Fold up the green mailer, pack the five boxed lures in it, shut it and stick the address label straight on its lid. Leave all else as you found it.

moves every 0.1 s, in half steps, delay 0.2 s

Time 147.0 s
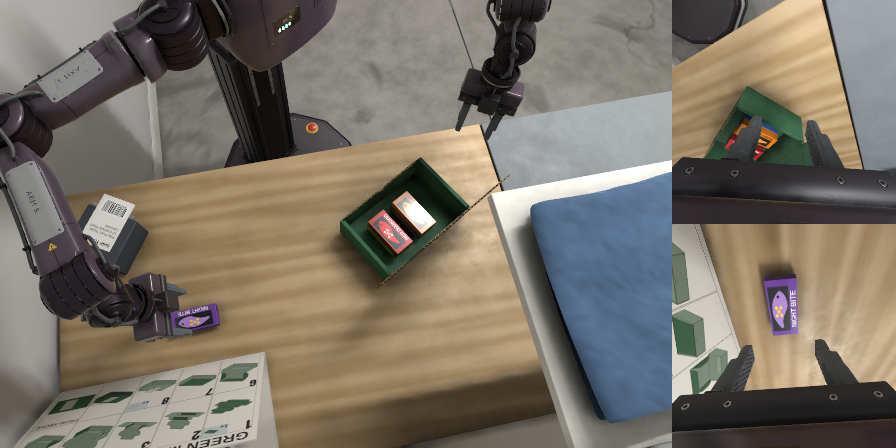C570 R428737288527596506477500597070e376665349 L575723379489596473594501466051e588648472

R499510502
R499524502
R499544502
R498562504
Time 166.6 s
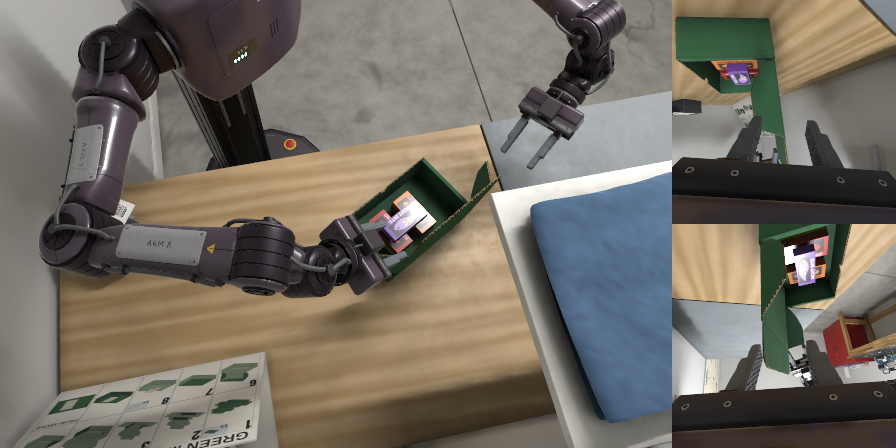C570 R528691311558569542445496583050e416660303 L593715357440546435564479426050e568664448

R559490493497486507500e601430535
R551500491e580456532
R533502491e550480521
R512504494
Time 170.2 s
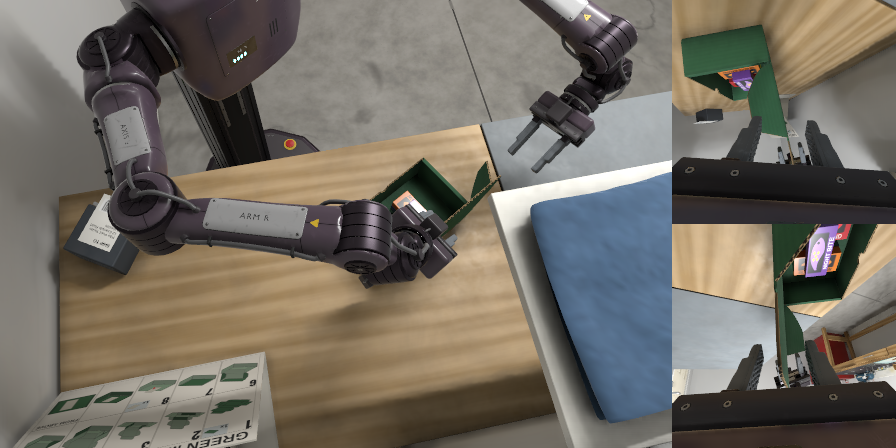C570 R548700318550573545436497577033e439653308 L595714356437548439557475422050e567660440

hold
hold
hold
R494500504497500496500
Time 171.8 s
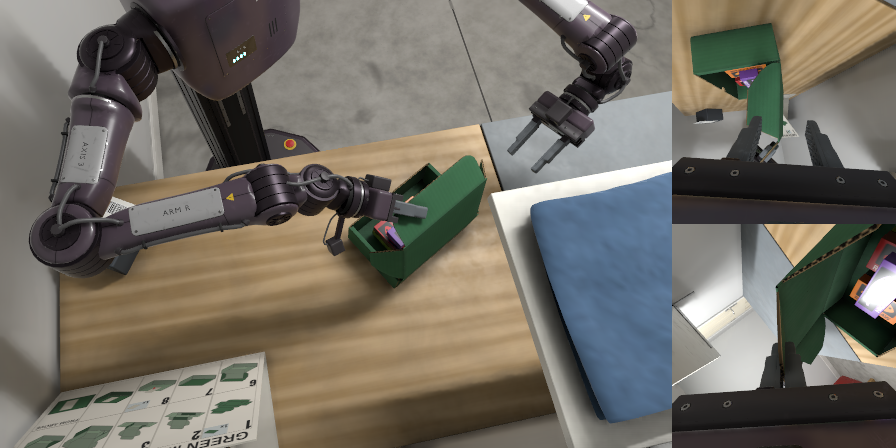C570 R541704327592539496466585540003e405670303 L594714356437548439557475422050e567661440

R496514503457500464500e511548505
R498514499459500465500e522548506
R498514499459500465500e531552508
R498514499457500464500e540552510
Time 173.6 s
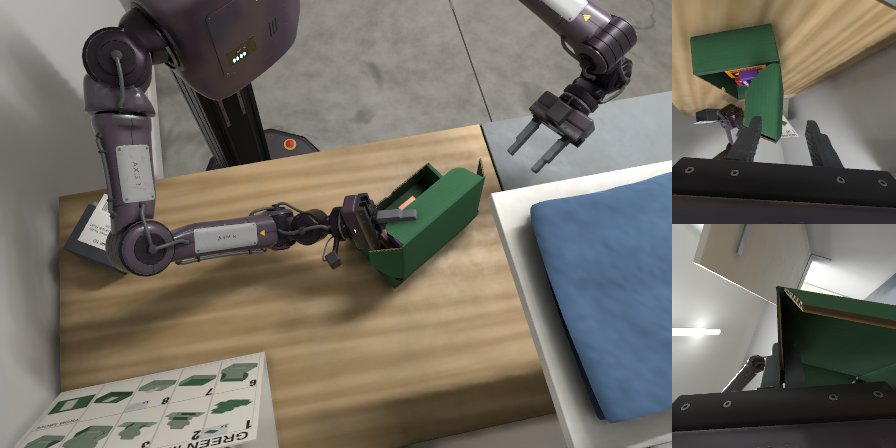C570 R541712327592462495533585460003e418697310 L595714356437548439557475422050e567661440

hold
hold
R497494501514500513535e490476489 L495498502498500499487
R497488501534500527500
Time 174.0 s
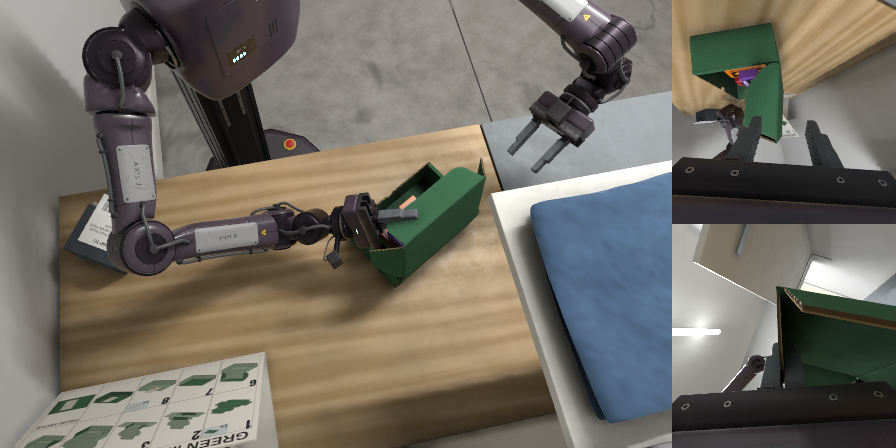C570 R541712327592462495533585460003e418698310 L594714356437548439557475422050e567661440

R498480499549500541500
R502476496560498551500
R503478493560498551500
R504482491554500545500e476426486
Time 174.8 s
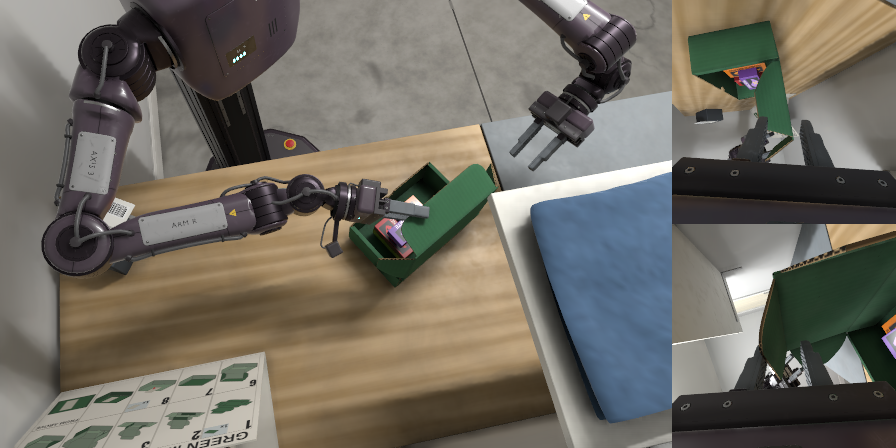C570 R541704325597523490480595525038e401672304 L595714356437548439557474422037e567661440

R416490471530490516500
R428502450546484524500
R438508435555480528500 L495504496
R440508431559480530500 L492512489
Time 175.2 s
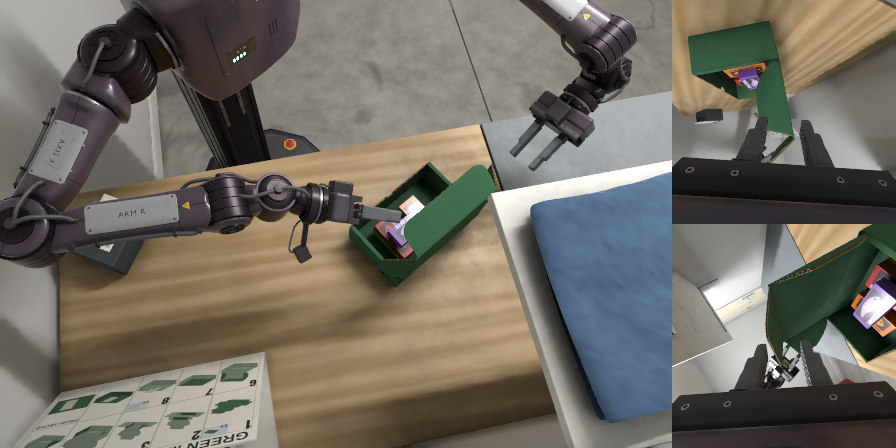C570 R524701320593537502466583544038e383667309 L594714356437548439556474422037e567661440

R439508433559480530500e507488494 L488514488
R442504437555480528500e528482487 L488514488
R468512442545484522500e552490478 L487512490
R503526448534488516500 L489512490
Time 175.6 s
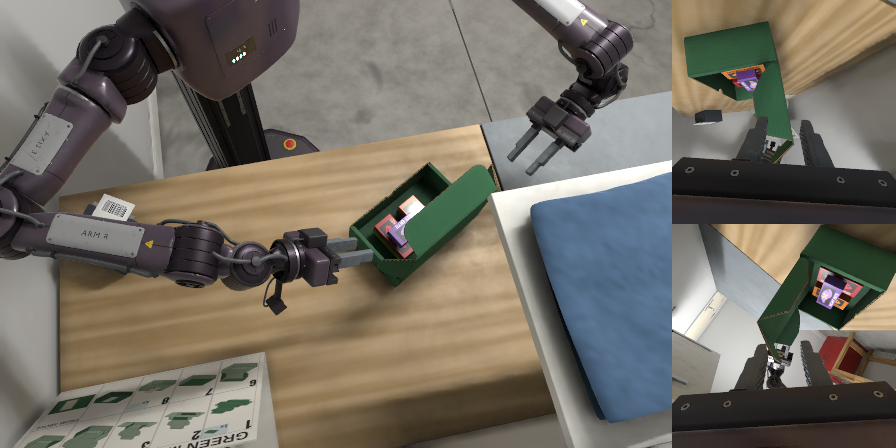C570 R511703305580549534443548567038e383664309 L593717354437548439556474422037e566663438

R537546460520492509500 L492510494
R564558468
R564560491
R549552512
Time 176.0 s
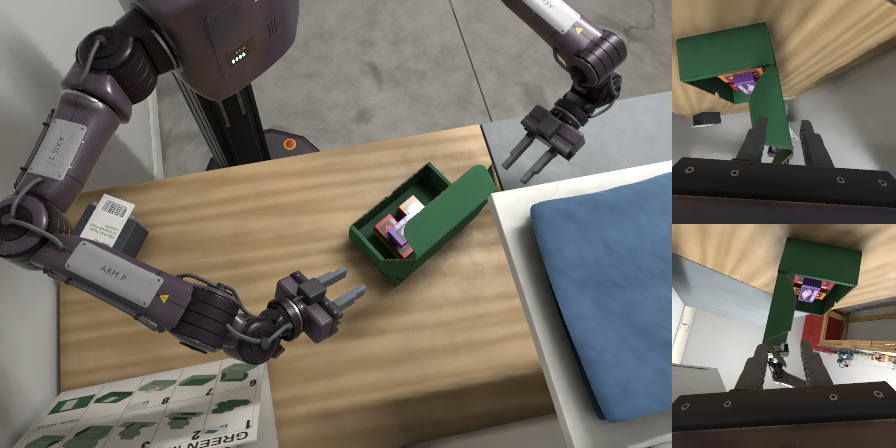C570 R514710294572548550434526570038e400665304 L591719351437548439557474422037e566664438

R525532517
R507510508
R498502504500500500500
R499500502
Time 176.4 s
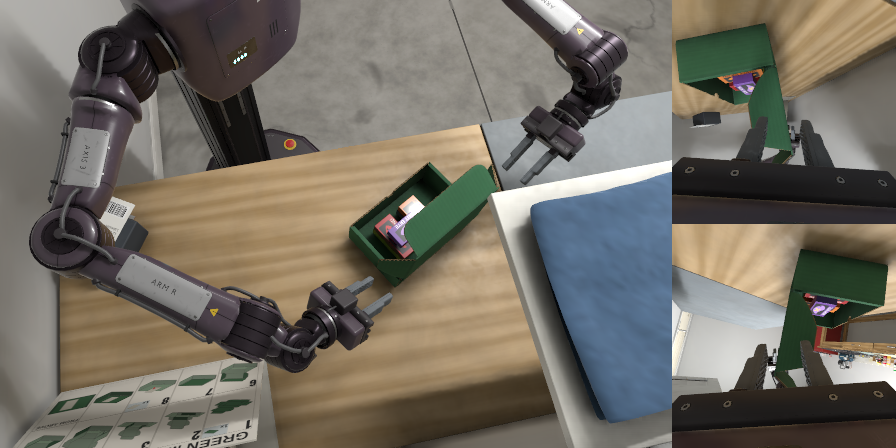C570 R523719295572548550434526570038e406668303 L592719351437548439556474422037e566664438

hold
hold
R513498504 L495498491
R537498506 L491500476
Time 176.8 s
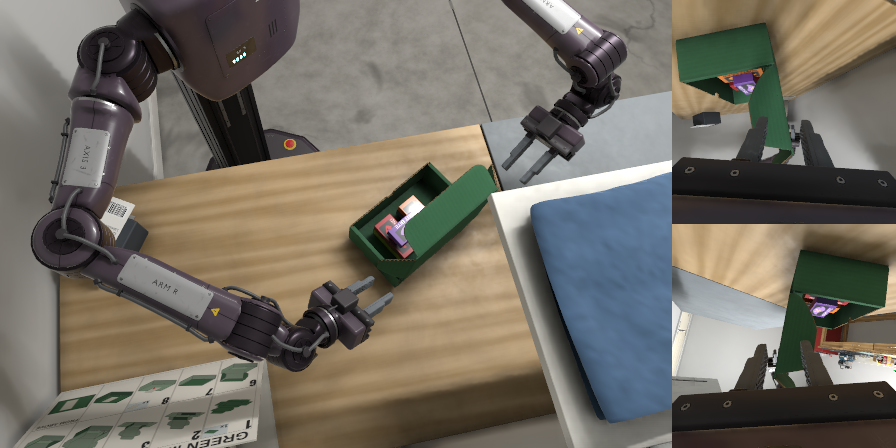C570 R523720295572548551433526570038e406668303 L591719351437548439557474422037e566664438

R541500515500498500500 L480502473
R531500528 L467502480
R518498537 L459500489
R512496541 L458496495
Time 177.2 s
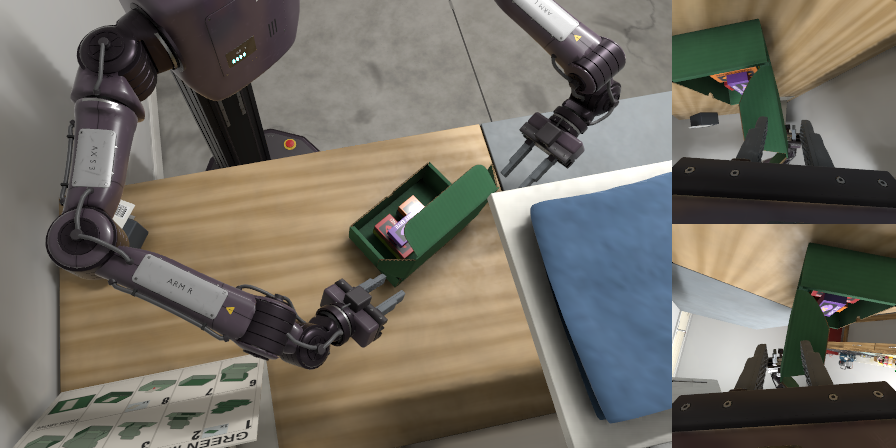C570 R530720297571548551433526569038e413669303 L589720346437548439556474422037e566666436

R511498538 L460496496
R515498534 L461498493
R515498529 L467500491502500501500
R512498526 L469498490
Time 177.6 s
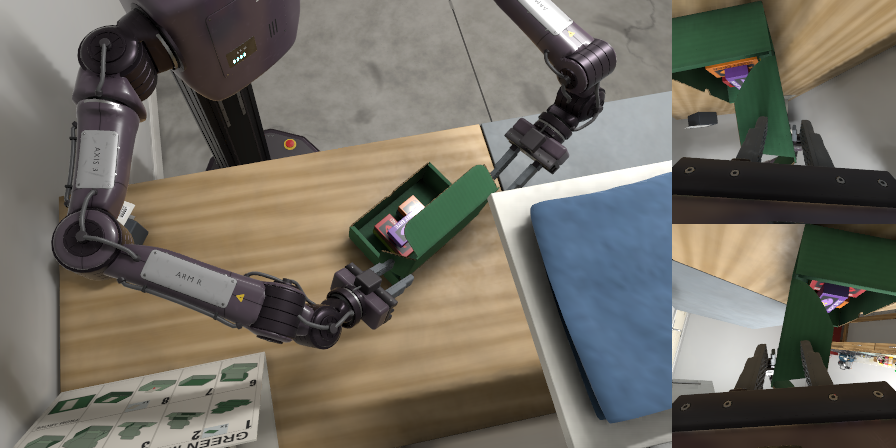C570 R534720305571548551433526569038e413671303 L581720344437548439557474422037e567669442

R507500519493500501500 L475500497498498495500
R499500515486502502500 L482500505498498486500
R488506521478504500500 L481506517499498479500
R478512527471504500500 L477514525498496472500
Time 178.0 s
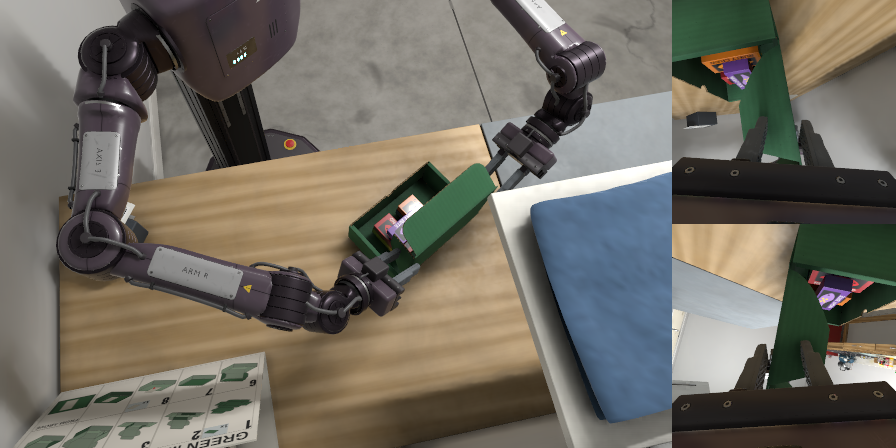C570 R536720309571550549433528568038e413670303 L576720343439550438556472422037e568671447

R475520530469506501500 L475520530495494469500
R475526528467508500500e475492501 L473524529494492466500
R476528526468508498500e477494502 L476528526490492469500
R478530523469506494500 L477530525489494472500
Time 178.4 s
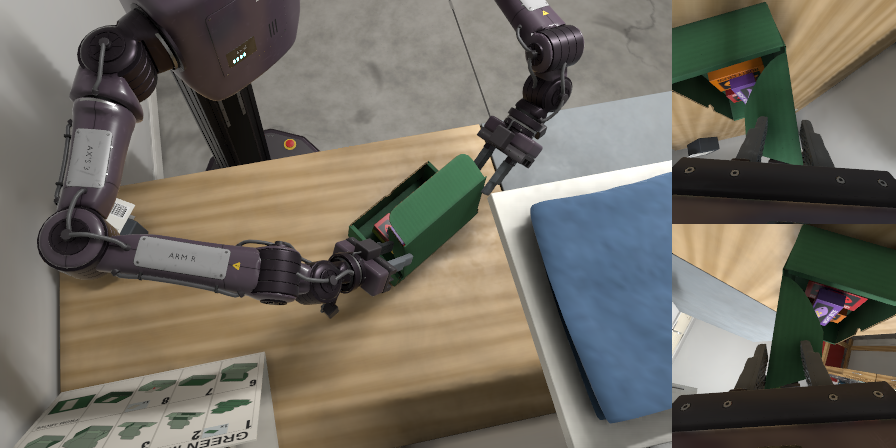C570 R532723315573560534435542564038e406668303 L572723348454560435551458425037e568674464

R481532522474504490500 L481534522487496476500
R482532520479502488500 L482536518484500482500
R484530515485500489500 L484532515485500489500
R488528512489500490500 L486528511488500492500
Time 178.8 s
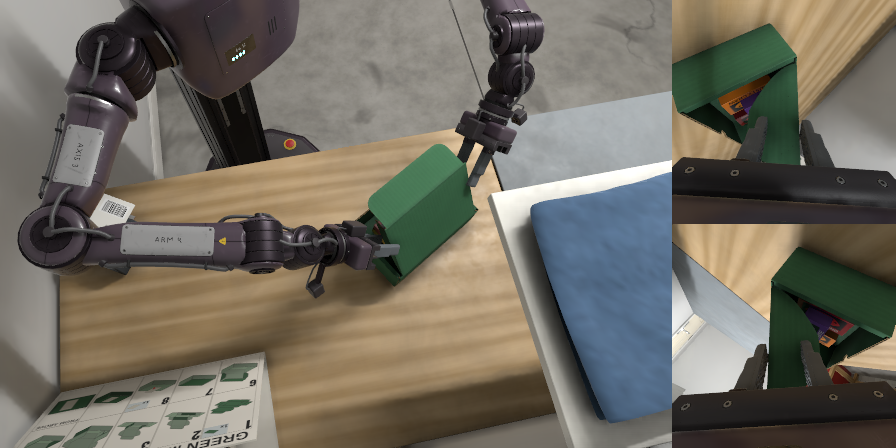C570 R528730320577561518441559555038e399670304 L568729353469561427544441432037e565677477

R492518507492500494500 L490520506492500494500
R498508504
hold
L497500501
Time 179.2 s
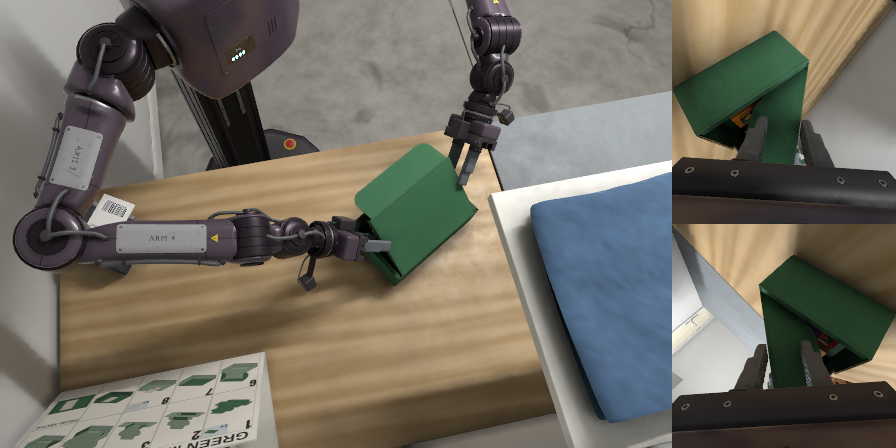C570 R526734321581558513445567550038e397673305 L566734355473557423540434437037e563678481

R496498503501500498512
R490492502
R479484499500500500500
R469466501498506508500
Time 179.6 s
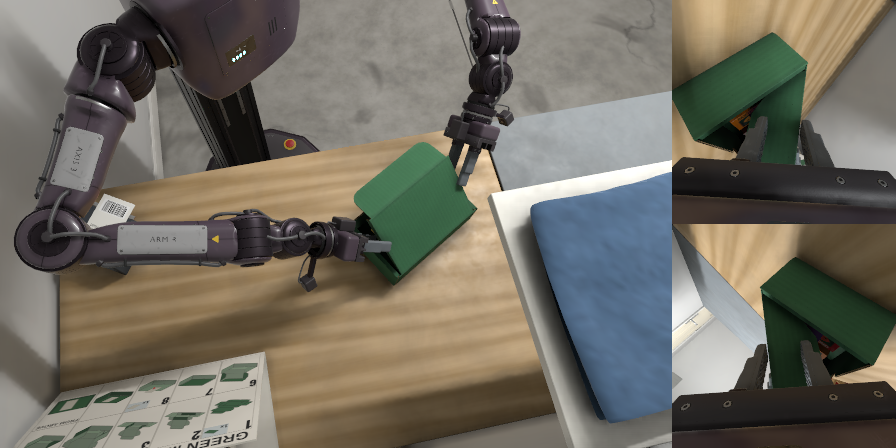C570 R526735321581557513445567550038e396673305 L566734355473557423540434437037e563678481

R462450506498514519500
R468438516495526533500
R479428525491536547500e586428483 Le503502495
R492428531488538549500e637408488
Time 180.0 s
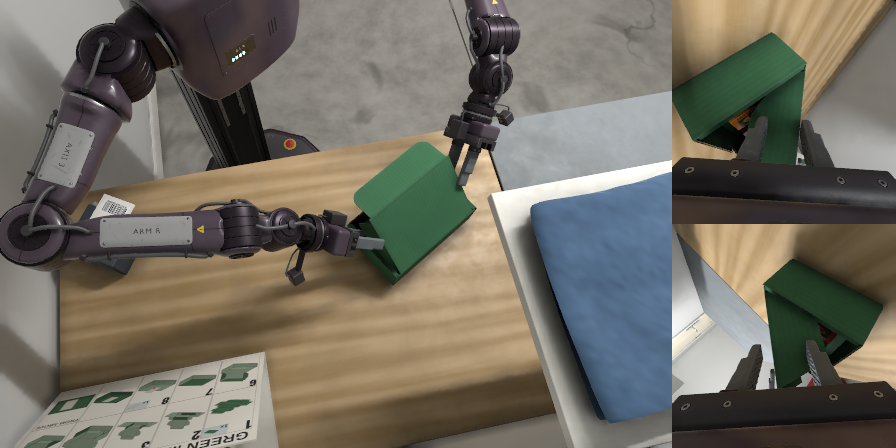C570 R519726322575565507442561554050e394666305 L566734355473557423540434437037e563678481

R502432537487536545500e656398508
R523448549490530535500e653390533
R544470561493520523500e640394555
R564490570496512513500e626418566
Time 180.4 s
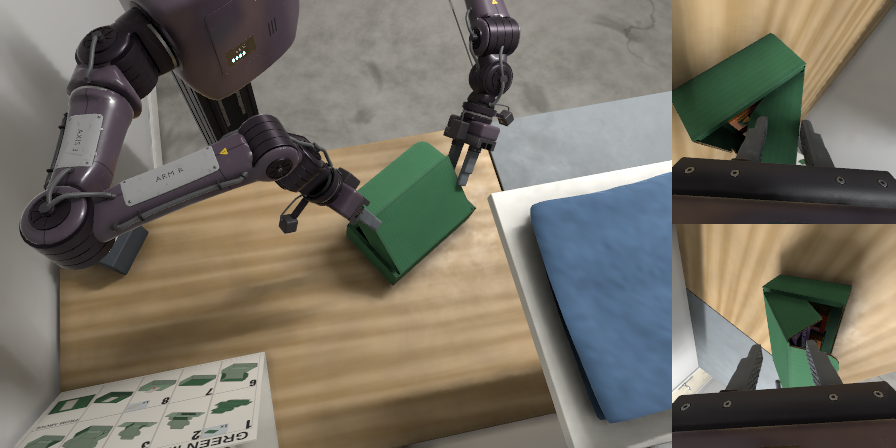C570 R519712330549586484440546566050e424645307 L566734355473557423540434437037e564678481

R579502575e617458567
R576512569e598492555
R562520556
R536532535
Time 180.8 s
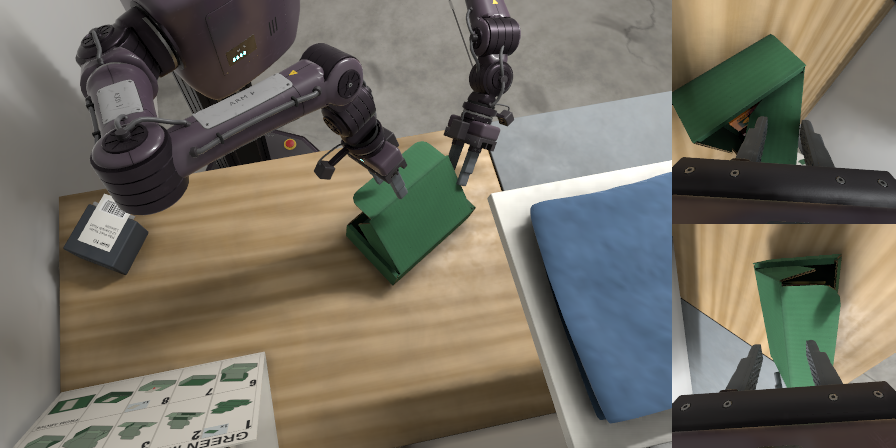C570 R534710345540589479441543569050e449634320 L566735355473557423540434437037e563678481

R511544514
R496546503
R492546503
R493546506
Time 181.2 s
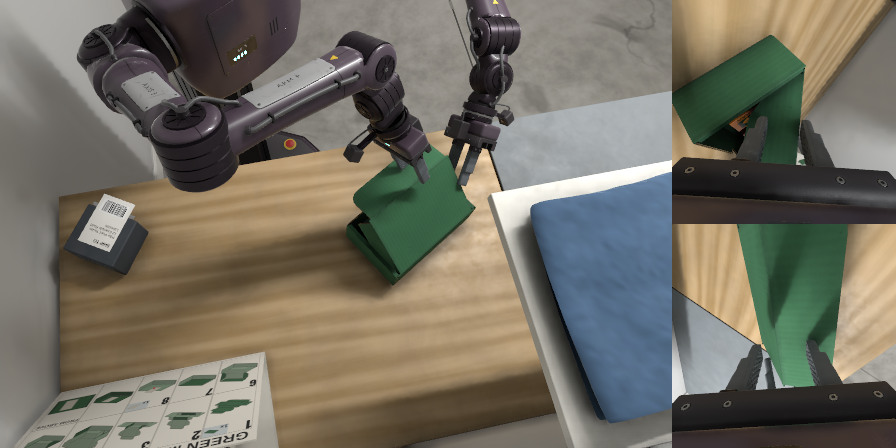C570 R542717352540589479441542569050e456637324 L566735355473557423540434437037e563678481

R495544506
R495530502 L505492504
R496510500 L512484508
L526474510504500502500
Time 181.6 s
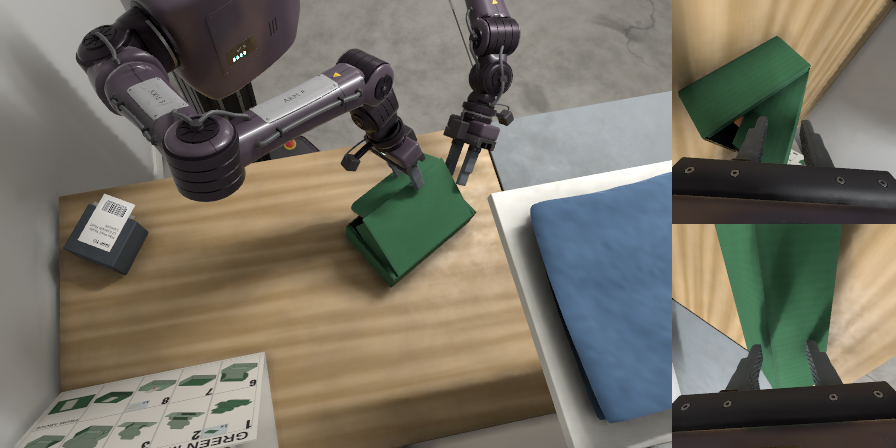C570 R540728353540589479441542569050e459643323 L566735355473557423540434437037e563678481

L540468510508498506500
L544476483520496514500
L541492446537494524500
L528502427542492529500
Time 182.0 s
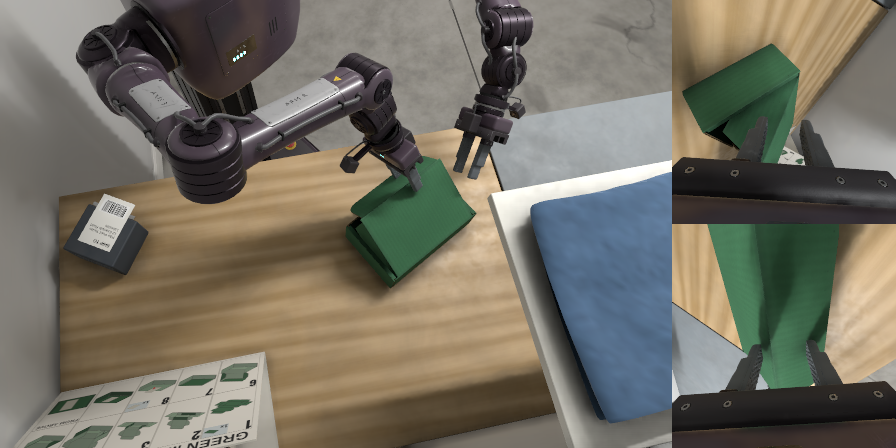C570 R540729353540589479441543569050e459643323 L573729357472560425544439434037e565676477

L518506429538492527500e507466346
L514508438535494523500e491452343
Re503496504 L508508442531494519500e472454340
L493520439525494517500e449472343
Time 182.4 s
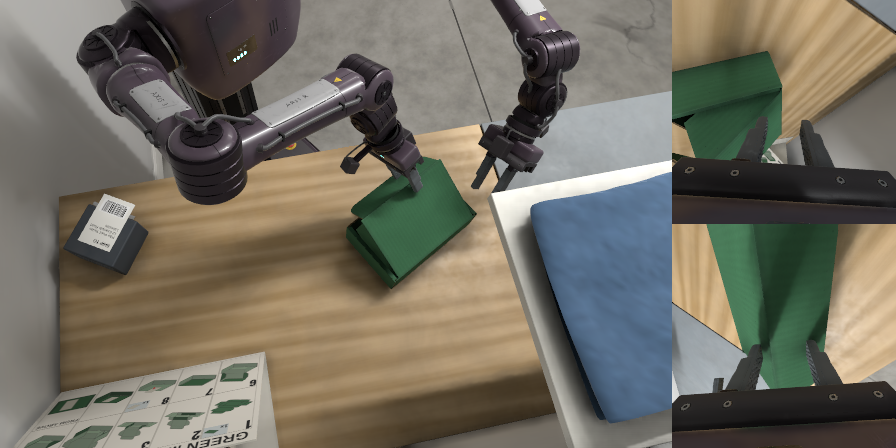C570 R541729352540589479441542569050e459643323 L580730342460572443557471423037e567669443

L482532436521494512500e434492351
L463548434e440522389
L446560437504498500500e450540428
L442566450e458544449
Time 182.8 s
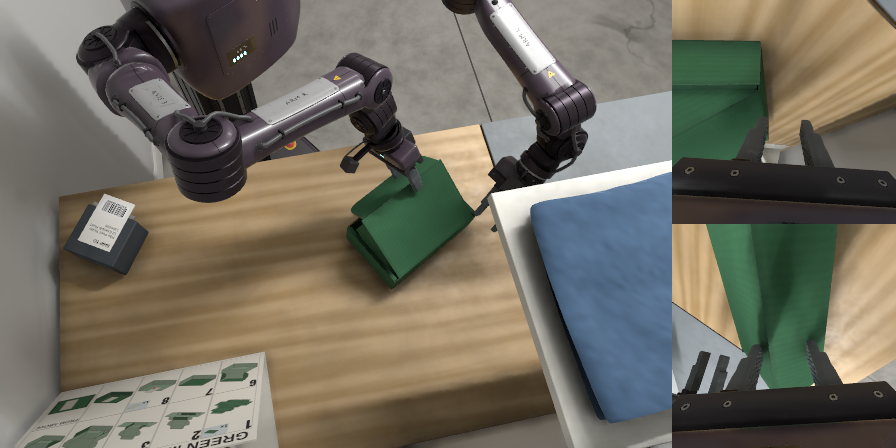C570 R540729353540589479441542569050e459642323 L578736328454576455562492422037e556667415

R498502499 L448554464e468538465
R502508496 L460532490e493524497
R503514495 L472510511498500499500
R506514492
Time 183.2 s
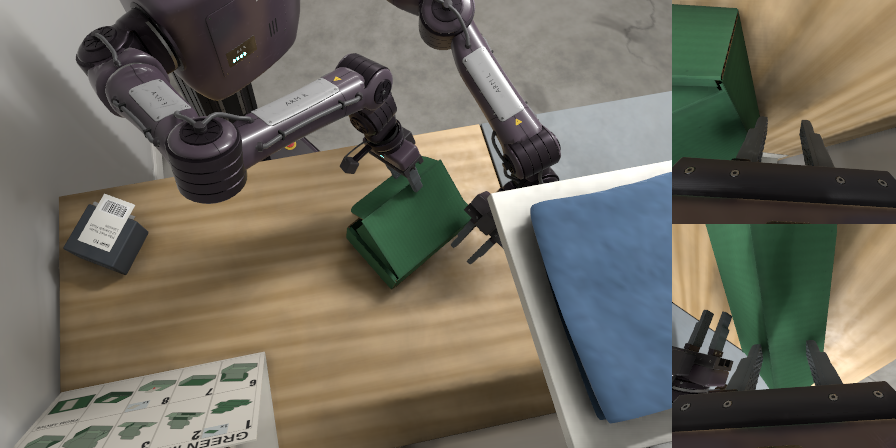C570 R540729353540589479441543569050e459643323 L567749318453577456562493422037e551674409

R509510491 L491498509
R506512492
R503514495
R501516498
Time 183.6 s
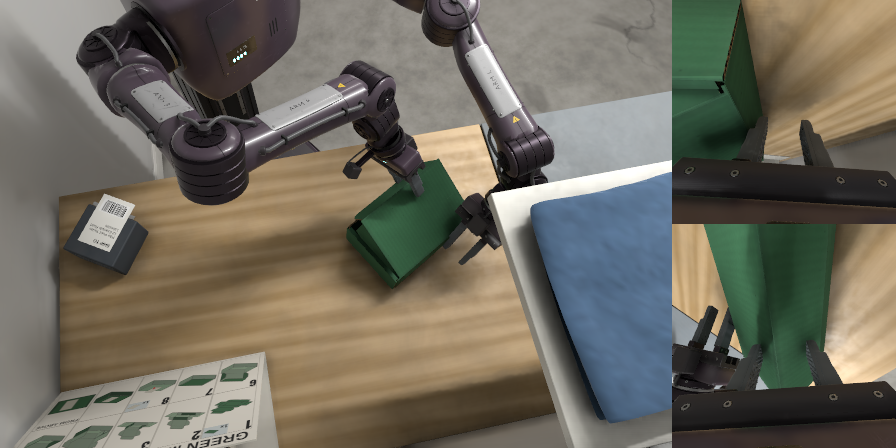C570 R542732351540589479441542569050e460644323 L566749319454577455562492422036e554674412

R497516501
R496516503
R494518504504500502500
R496520503513500510500
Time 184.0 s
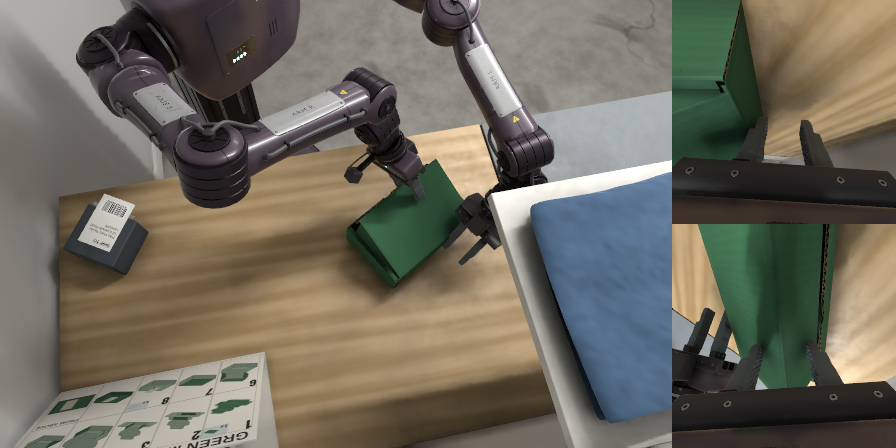C570 R542735351540589479441543569051e460646323 L566749319454577455562492422036e554674412

R497520501522500519500
R497518501527500522500
R496514503527500522500
R497506501516500512500
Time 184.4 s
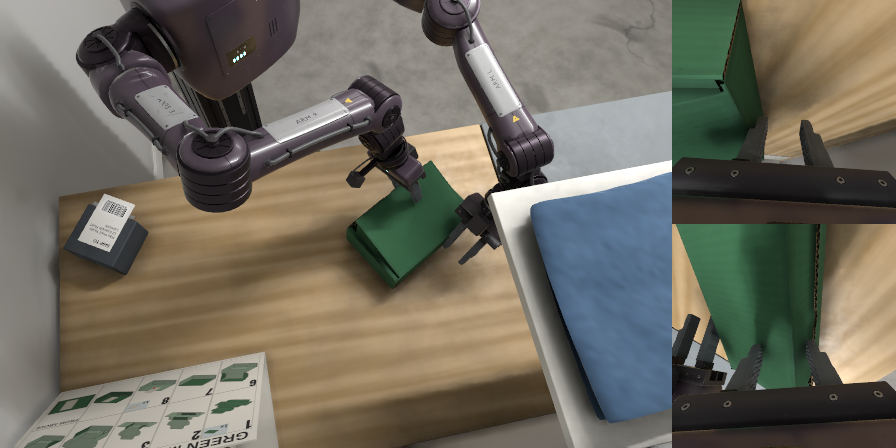C570 R542738351533594487439532572050e460649322 L566749319454577455562492422036e554674412

hold
R496500503502500501500
hold
hold
